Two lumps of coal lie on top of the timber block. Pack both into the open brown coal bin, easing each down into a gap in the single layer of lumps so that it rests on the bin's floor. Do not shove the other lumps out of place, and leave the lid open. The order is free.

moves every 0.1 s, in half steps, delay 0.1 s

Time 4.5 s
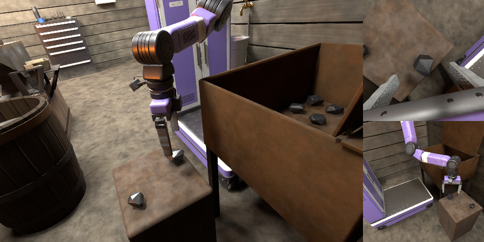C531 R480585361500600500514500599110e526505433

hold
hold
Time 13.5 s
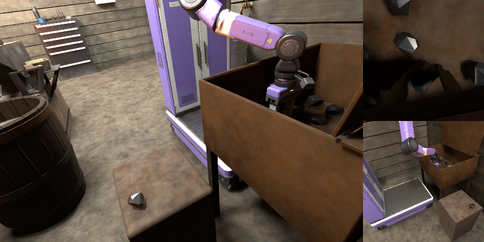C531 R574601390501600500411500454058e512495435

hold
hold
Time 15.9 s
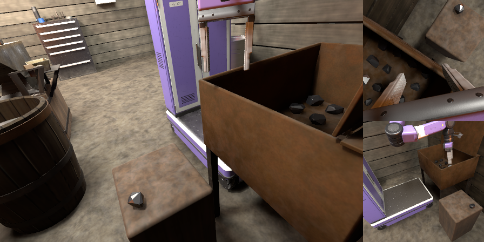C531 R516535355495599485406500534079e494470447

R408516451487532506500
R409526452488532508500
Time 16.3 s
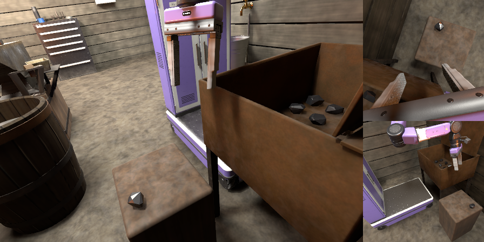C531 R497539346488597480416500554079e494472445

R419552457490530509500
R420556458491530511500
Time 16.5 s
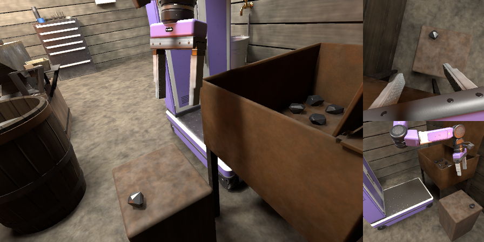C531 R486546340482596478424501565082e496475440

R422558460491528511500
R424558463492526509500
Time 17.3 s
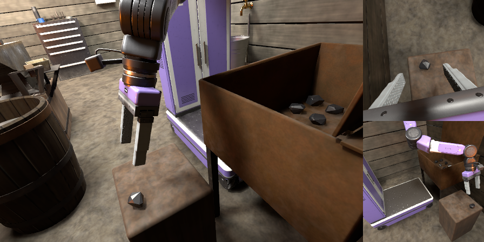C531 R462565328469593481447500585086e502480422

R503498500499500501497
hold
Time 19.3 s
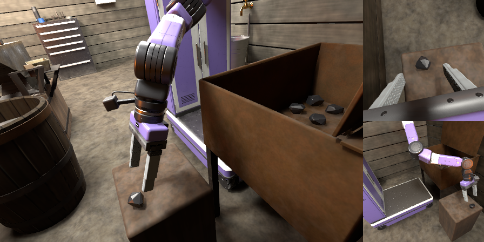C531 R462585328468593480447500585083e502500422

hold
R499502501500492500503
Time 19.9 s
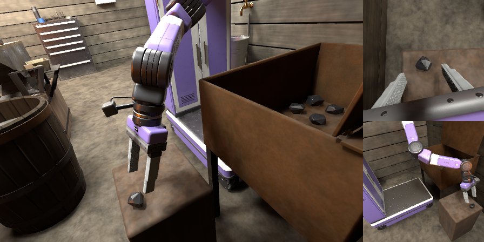C531 R460588328472593476434500575072e502500423

R489520497500468500496
R490524495499470501500
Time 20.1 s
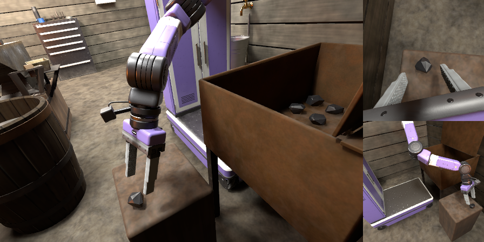C531 R459591327475593473425500566068e502500422

R492526494497474500500
R491532492499482499500
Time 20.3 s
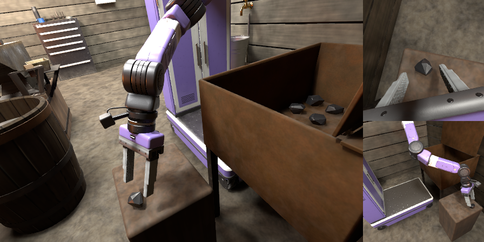C531 R458594326478593469419500558068e502500421

R491538490500490500500
R492536488
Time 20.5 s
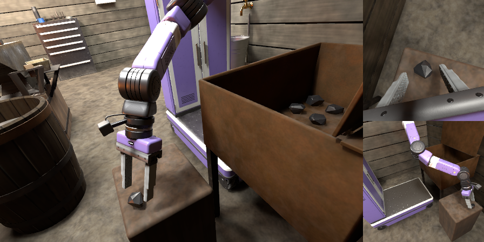C531 R457599325480593469416500555068e504501417

R494528490500500500503
R498514494
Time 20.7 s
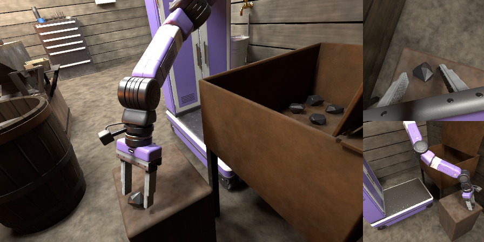C531 R456603324480593469416500554068e506501412

hold
R500498500
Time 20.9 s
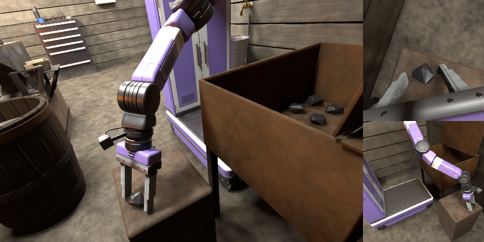C531 R456603324480593469416500555071e507501412

R500498500500500500460
R500496500500500500460
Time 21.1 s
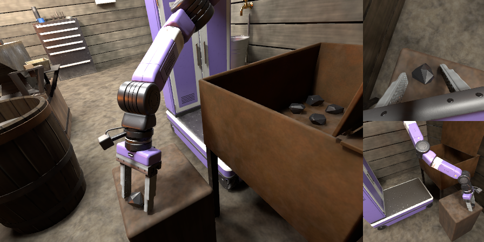C531 R456603324480593469416500555071e507501412

R500496500499500501460
R501498501499500501460
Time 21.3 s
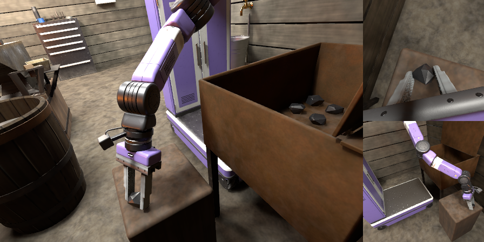C531 R456603324480593468416500555042e507501412

R501494501500500500490
R501480501500500500490
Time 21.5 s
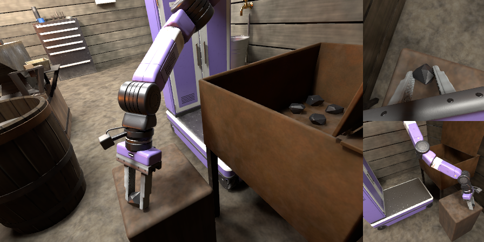C531 R456603324480593468416500554041e507502412

R500460500500500500490
R499440501
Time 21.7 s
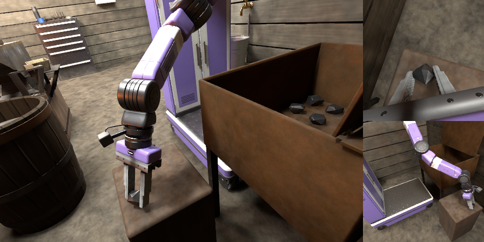C531 R456601324480593468416500555041e506501413

R500428500
R501438501
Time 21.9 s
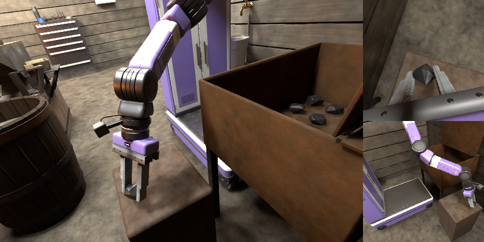C531 R456592324479593468416500555041e502498418

R500456500e482478513
R500476500
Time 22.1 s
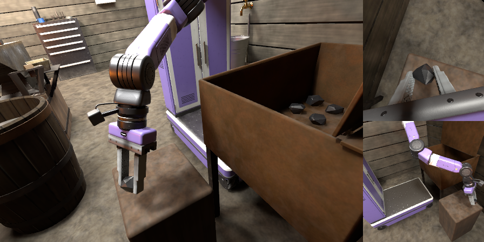C531 R456587324480593468416500555041e500496420

hold
hold
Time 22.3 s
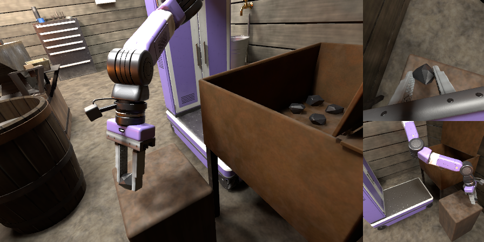C531 R456586324480593468416500554041e500495420

hold
R504476502
R507452502500502500500
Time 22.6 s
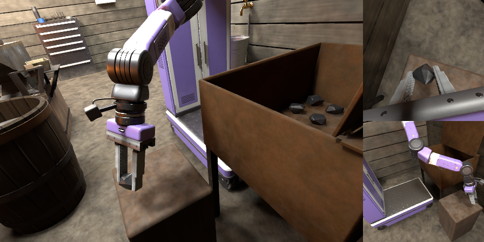C531 R456585324480593468416500554041e499495421

R518430508500506500500
R533414513500510500500
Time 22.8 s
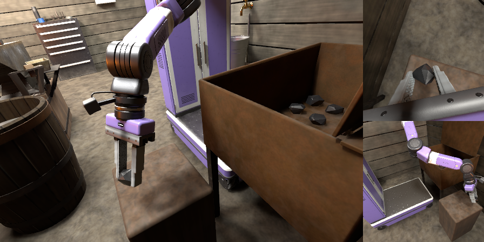C531 R456581324479593468416500555041e498494422

R550410520500514500500
R562416525501518499500
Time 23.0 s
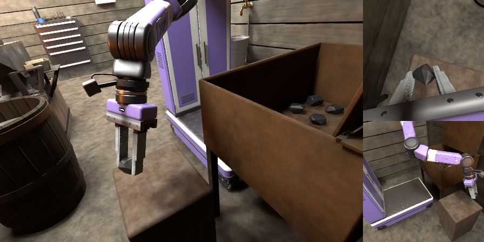C531 R461569326477592469419500559041e495491430

R571424528501520499500
R578428530501522499500
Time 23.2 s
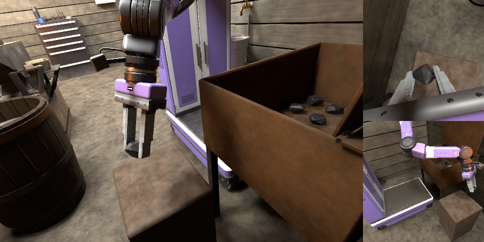C531 R469560329475592471424500565041e494490434

R582432532501524499500
R583436533501526499500
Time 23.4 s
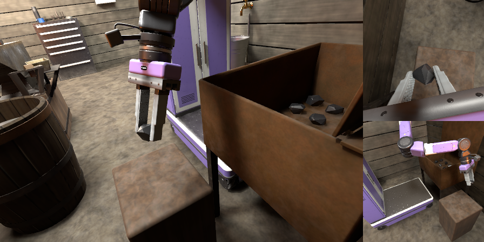C531 R477553332473592473430500571041e494489436

R586442533501526499500
R587444535501526499500
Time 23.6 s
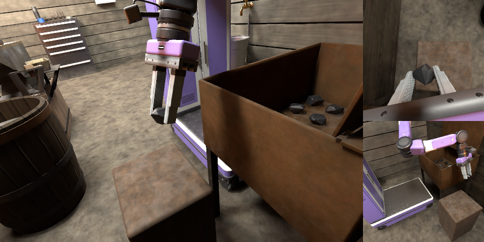C531 R486546336471593476437501578041e494490436

R590448535501526499500e499494477
R593452535503526500500e486468467
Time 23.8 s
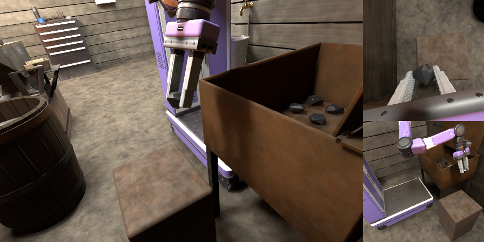C531 R496540340469593479445501584041e494489434

R594460537503528500500e480444453
R598468538501528499500e482434444
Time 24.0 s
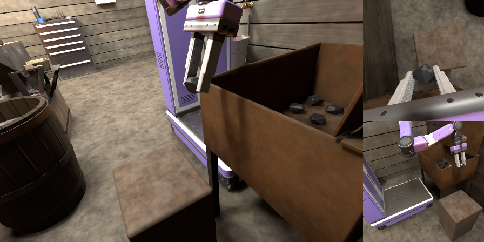C531 R506535343466592482454500589041e492484430

R601486539501530499500e488440436
R602504540501530499500e500452425
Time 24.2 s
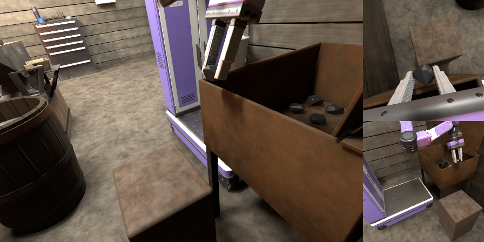C531 R517532348464592486464501593041e490477423

R600522540501530499500e510466421
R596536538501530499500e518468415
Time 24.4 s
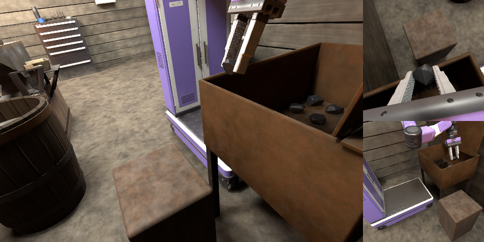C531 R528534352463592490475501597041e491473415

R593546535503528497500e528476411
R590552535503526497500e536486411
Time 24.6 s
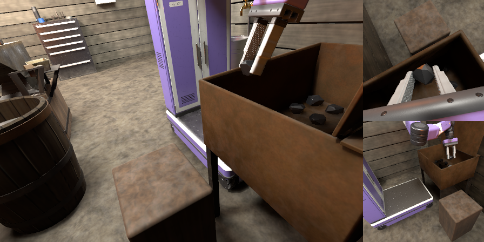C531 R536537355462592493484501599041e492471410

R585556532501526499500e542482409
R576554529500524500500e545484415
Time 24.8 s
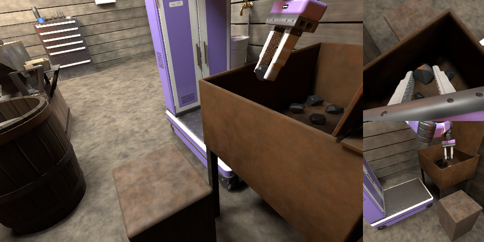C531 R548545360462593499496500600041e499469394

R558540523499518499500e538486437
R542526517500512497500e529490458
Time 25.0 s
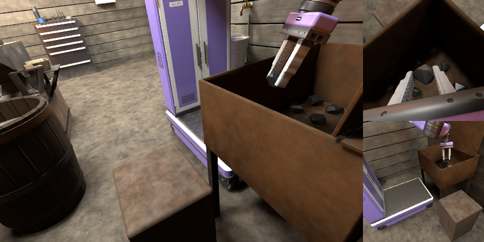C531 R554549362462592501503500600041e502468389

R521512508e517498480
R505502503500502500500e503498495
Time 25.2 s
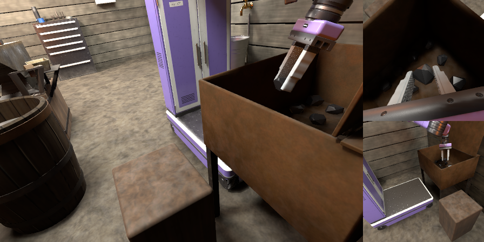C531 R559553364462593503508500600041e506467384

hold
hold
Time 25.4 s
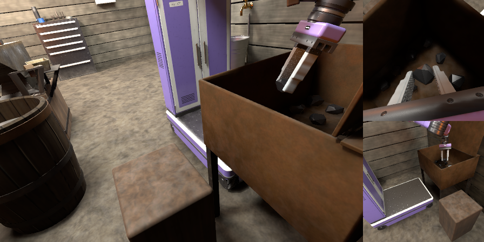C531 R559553364462593503509500600041e506467384

R500516500
R500538500
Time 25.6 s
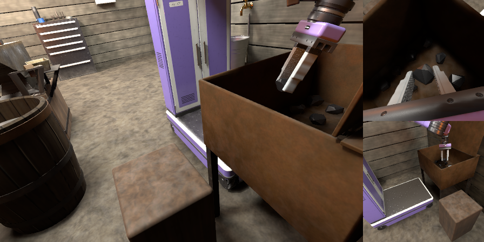C531 R559554364462593503509500600041e506468384

R500564500
R501584501
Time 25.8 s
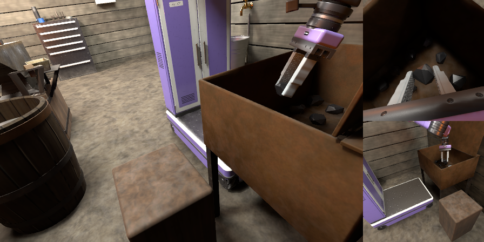C531 R559558364462593503509500600041e507469384

R501594501
R500596500
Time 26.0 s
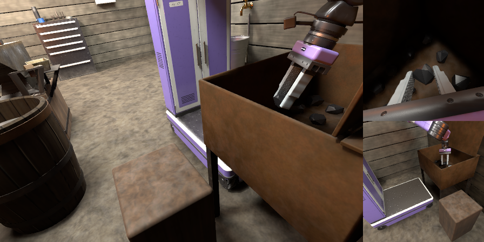C531 R560570364462592504509500600041e510478384

R500594500
R501586501
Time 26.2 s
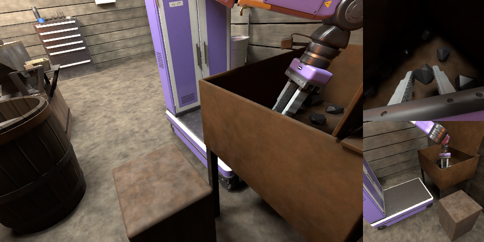C531 R559581364462592504509500600041e512484385

R501570501
R500552500
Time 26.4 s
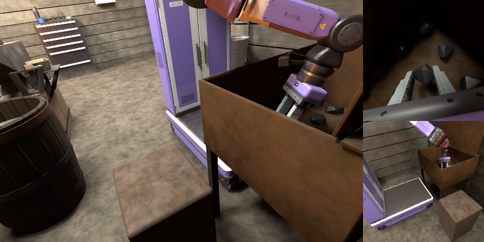C531 R559589364462592504509500600041e513486385

R500536500
R501526501
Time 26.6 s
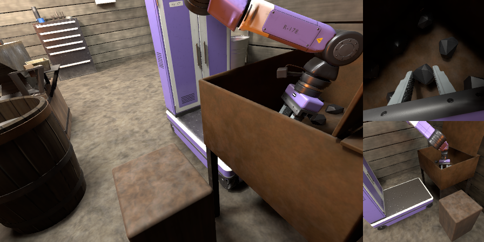C531 R559596364462593503509500600041e516491386

R501518501
R500512500
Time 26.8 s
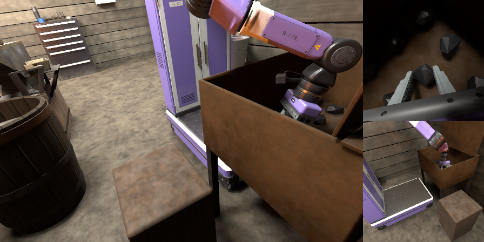C531 R559599364462593503509500600041e516492386

R500506500
hold
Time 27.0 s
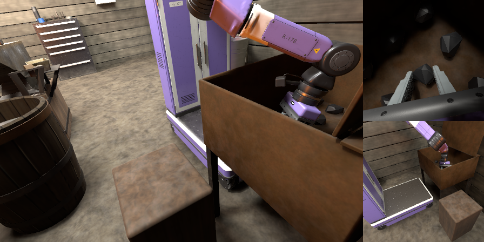C531 R559600364462593503509500600041e517492386

hold
R500502500501500499516
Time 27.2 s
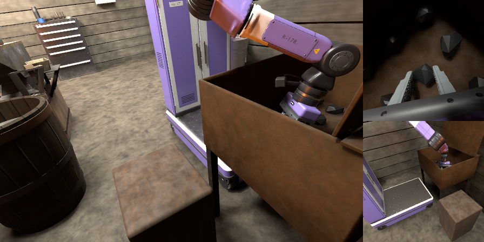C531 R559600364462593503509500600041e517492386

hold
hold
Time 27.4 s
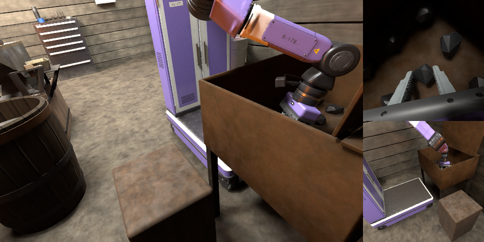C531 R559600364463593504509500600043e517492386

hold
R501486501
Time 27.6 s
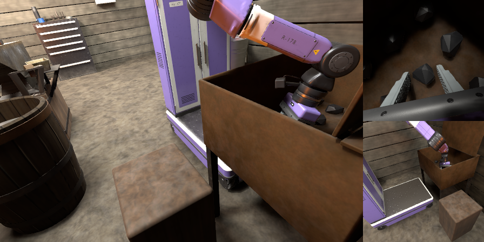C531 R559601364463593504509500600057e517492386

R501466501
R500446500
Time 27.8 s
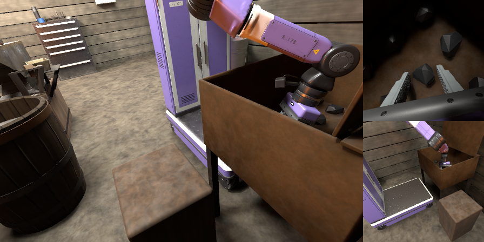C531 R559599364463593504509500600057e516491386

R499426499
R497412500
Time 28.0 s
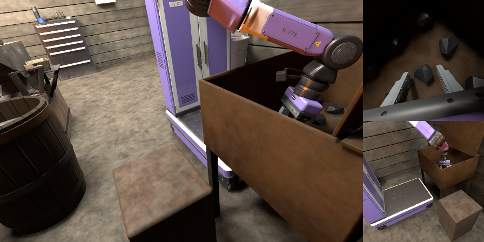C531 R559592364463593503509500600057e513487386

R497402500
R496396498
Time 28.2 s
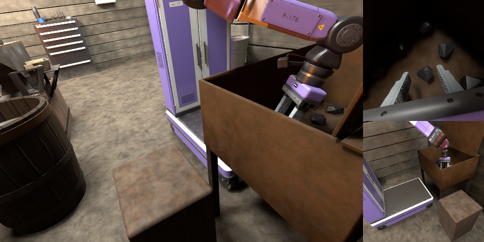C531 R559582364463593503509500600057e510481385

R494394500
R494392500
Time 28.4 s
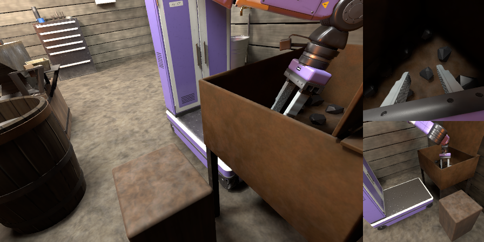C531 R559570364463593503509500600057e507475385

R496392498e483436493
R496394498e486428491
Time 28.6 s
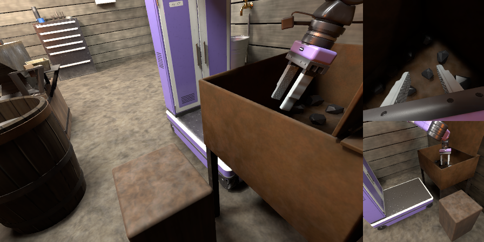C531 R558559364463593503508500600057e505468385

R496400498e490406485
R496414498e497414487
